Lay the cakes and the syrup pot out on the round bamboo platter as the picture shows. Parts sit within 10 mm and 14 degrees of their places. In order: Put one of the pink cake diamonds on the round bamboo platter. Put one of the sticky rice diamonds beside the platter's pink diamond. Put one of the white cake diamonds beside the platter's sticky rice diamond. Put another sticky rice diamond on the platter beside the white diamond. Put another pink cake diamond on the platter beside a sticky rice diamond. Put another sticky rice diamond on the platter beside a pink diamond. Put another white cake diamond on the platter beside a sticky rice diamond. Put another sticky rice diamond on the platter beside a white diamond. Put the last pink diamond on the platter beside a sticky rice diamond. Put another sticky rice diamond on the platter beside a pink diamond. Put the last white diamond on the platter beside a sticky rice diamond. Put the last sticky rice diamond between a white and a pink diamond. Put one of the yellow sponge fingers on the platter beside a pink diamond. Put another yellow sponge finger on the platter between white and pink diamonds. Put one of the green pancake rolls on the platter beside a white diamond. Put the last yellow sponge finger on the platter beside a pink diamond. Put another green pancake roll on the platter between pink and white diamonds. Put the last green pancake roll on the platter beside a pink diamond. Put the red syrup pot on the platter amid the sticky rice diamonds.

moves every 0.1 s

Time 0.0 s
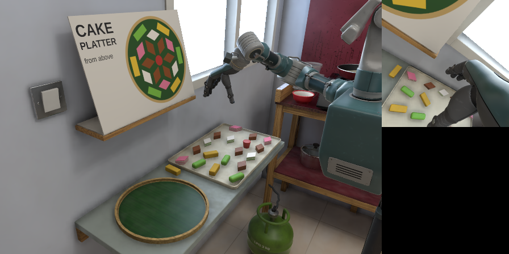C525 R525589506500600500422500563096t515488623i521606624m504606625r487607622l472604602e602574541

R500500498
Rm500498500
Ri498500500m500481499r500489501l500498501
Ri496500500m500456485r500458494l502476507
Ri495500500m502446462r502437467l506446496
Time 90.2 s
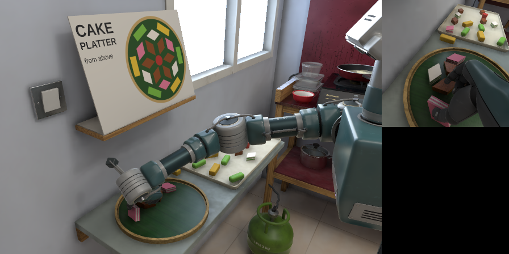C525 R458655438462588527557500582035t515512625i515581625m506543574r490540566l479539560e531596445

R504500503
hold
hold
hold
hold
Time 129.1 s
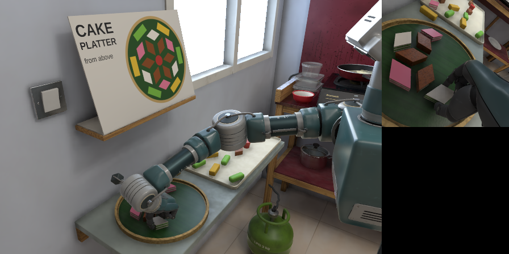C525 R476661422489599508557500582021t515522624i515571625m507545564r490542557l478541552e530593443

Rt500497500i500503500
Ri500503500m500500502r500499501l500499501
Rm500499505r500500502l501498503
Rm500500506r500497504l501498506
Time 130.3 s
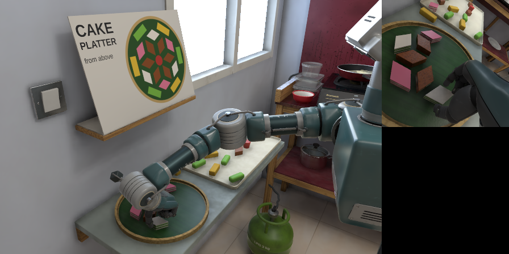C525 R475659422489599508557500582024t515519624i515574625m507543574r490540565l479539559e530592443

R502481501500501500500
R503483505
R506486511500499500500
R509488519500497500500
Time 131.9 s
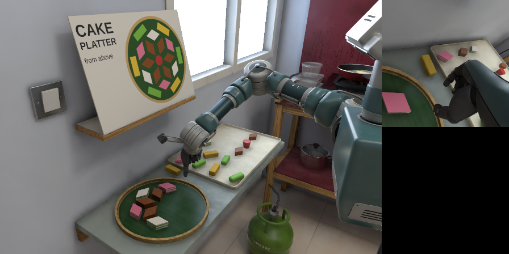C525 R495650478493600502497498600024t515519624i515574625m507543574r490540566l479539559e559568497

R512498542501483498500
R511496543501483499500
R511497544500483498500e544503524
R511497544500483498500e545509522
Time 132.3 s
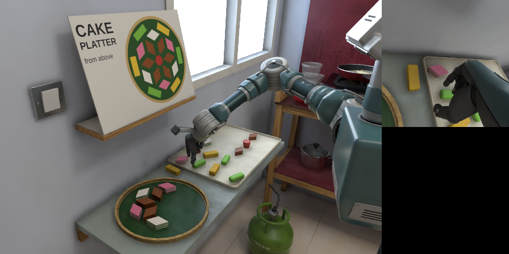C525 R500649499497600500469498595024t515519624i515574625m507543574r490540566l479539559e577567508

R511498545500483498500
R509498547501483499500
R508499547501485499500e534510510
R509501547500487499500e531513508
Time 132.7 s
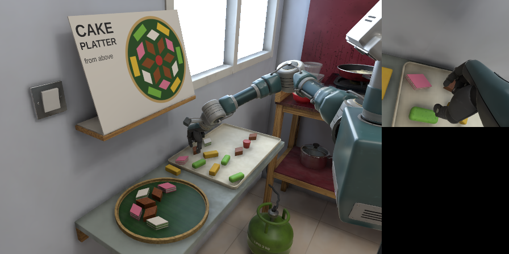C525 R504649520499600500447499585024t515519624i515574625m507543574r490540566l479539559e593571515

R509502543500490499500
R507501537500493499500
R505502529501496500500
R504505522
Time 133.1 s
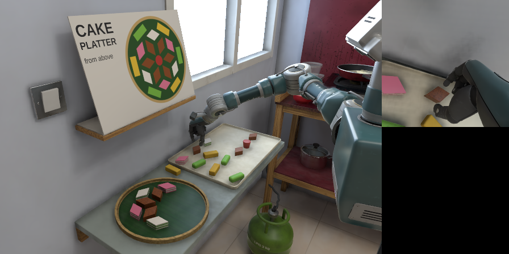C525 R506650535500600500439500580024t515519624i515574625m507543574r490540566l479539559e601574517

R503506513
R502506505500500500500
R501504501
hold
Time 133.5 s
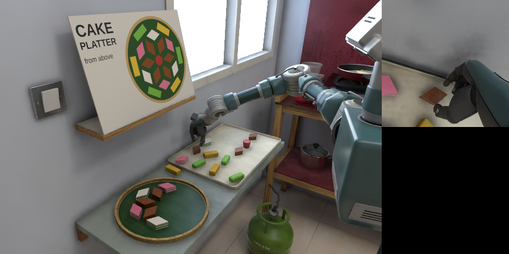C525 R506653538500600500439500579024t515519624i515574625m507543574r490540566l479539559e601575517

hold
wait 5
R500500499t500497500i500502500
R499502499
R498506500i500502500
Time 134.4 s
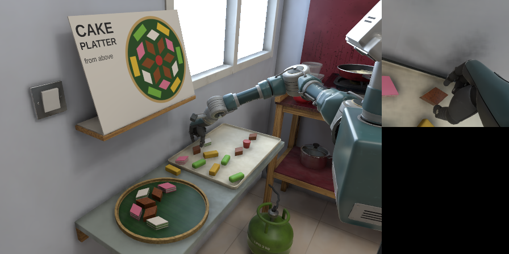C525 R506653538500600500439500579027t515517624i515576625m507543574r490540566l479539559e600575517

R498509501500499500500
R500512501
R502514500
R502513499
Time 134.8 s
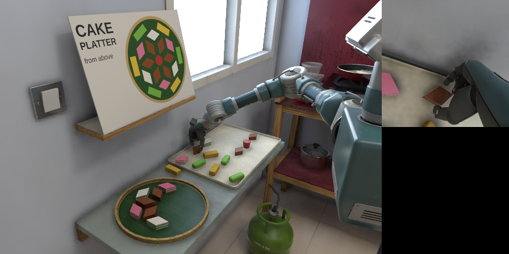C525 R506658539500600500439500579028t515517624i515577625m507543574r490540566l479539559e598577516

R501511498
R500508498
R500505499
hold
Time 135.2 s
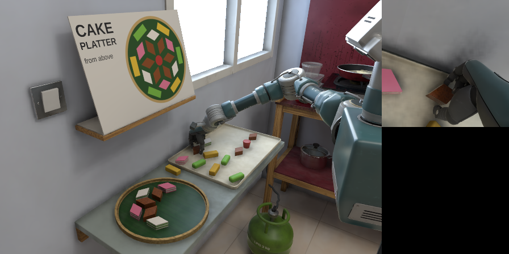C525 R506663539500600500439500579028t515517624i515577625m507543574r490540566l479539559e597578516

hold
R501499498
hold
Rt500503500i500497500
Rt500505500i500495500
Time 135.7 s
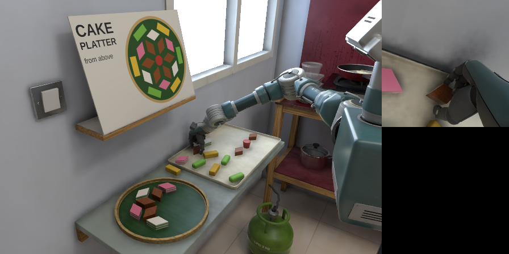C525 R506663539500600500439500579027t515517624i515576625m507543574r490540566l479539559e597579516

Rt500505500i500495500
Rt500504500i500495500
Rt500504500i500495500
hold
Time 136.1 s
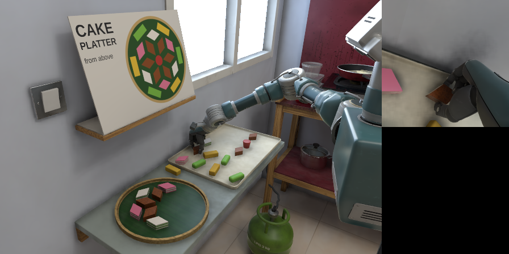C525 R506663539500600500439500579019t515523624i515570626m507543574r490540566l479539559e597579516

Rt500501500i500498500
Rt500505499i501494499m500500498r500500499l500500499
Rt500506498i501493498m500500497r500500497l501500497
Rt500508499i501492498m500500497
Rm500500497r500500497l501500497
Rm500500497r500500497
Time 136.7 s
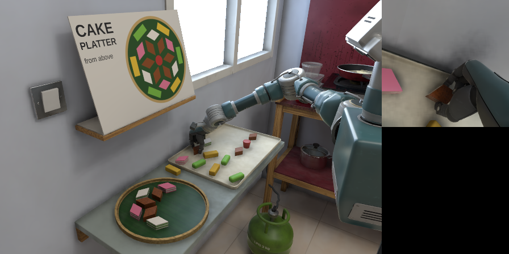C525 R506663539500600500439500579017t515524624i515568625m507543570r490540562l479539556e597579516

R500496499m500500497l500500498
R499491500m500500497r500500497l500501498
R500484499
R501480498m500501498r500501498l500501499
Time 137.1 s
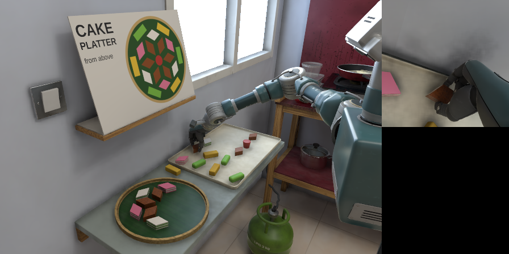C525 R505660539500600500439500579017t515524625i515568625m507543567r490540559l479540554e598577516

R500480494
R498483489
R495487480501498500500m500501499r499501499l500501499e497493499
R493490471501496500500
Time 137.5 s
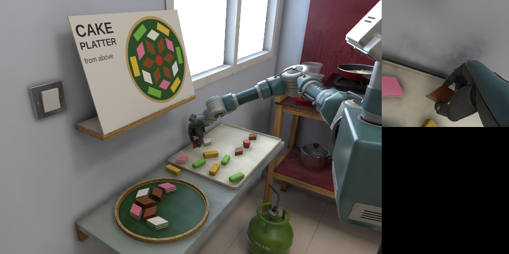C525 R505653536500600500439500579017t515524625i515568625m507544565r490541558l479540553e599575516

R491494462500493500500
R490498456499492500500
R490500452500490500500
R490500450500488500500
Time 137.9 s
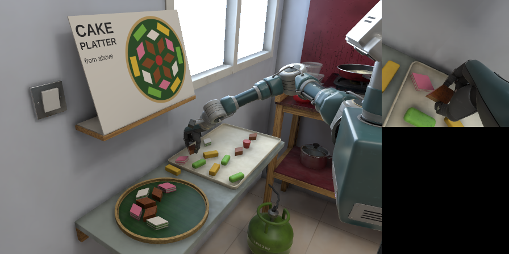C525 R500651516500600501429499570018t515524625i515568625m507545565r490542558l478541552e596574516

R490500450500487499500e484496496
R489500449500486500500e481496495
R488499447500485500500e481497495
R488499446500485500500e479498494
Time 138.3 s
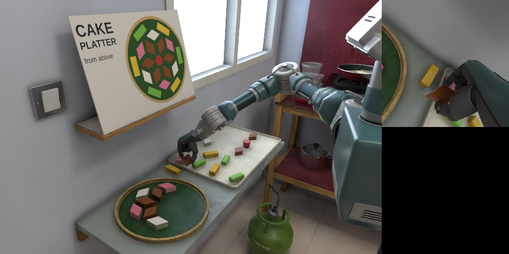C525 R496651495500600501416499554018t515524625i515568625m507545565r490542558l478541552e588572514

R489499445500485500500e477498492
R489499445500485500500e475499490
R488498446500485500500t501507498r500501500e474499489
R488498446499486500500e472499487
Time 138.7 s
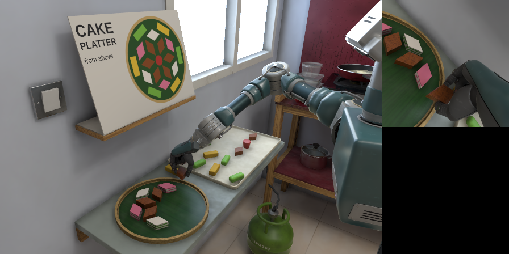C525 R491651471500600501406499534018t515524624i515568625m507545565r490542558l478541552e577571509

R489499446499486500500e472499486
R491499447500487500500e472500484
R491498449500489500500e472500482
R491499451500491500500e472501481
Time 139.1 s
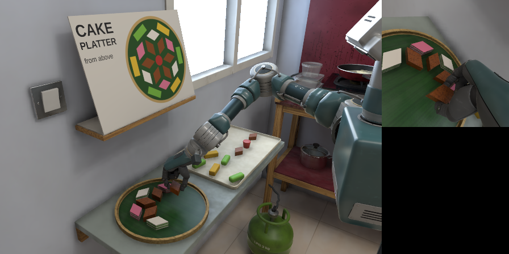C525 R487651449500600501401500516018t515524624i515568625m507545565r490542558l478541552e565571502

R492500456500493500500e475501482
R494503462500495500500e478503483
R495507471e482506485
R496509478500499501500
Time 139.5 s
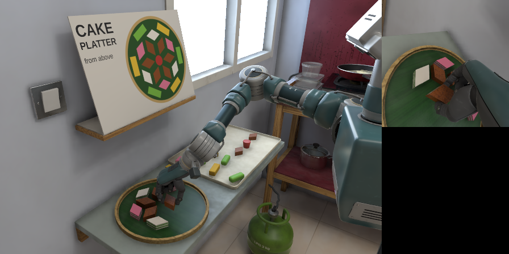C525 R484652432500600501400500508017t516524624i515568625m507545565r490542558l478541552e554572493

R498510487
R499507494
R500504499
hold
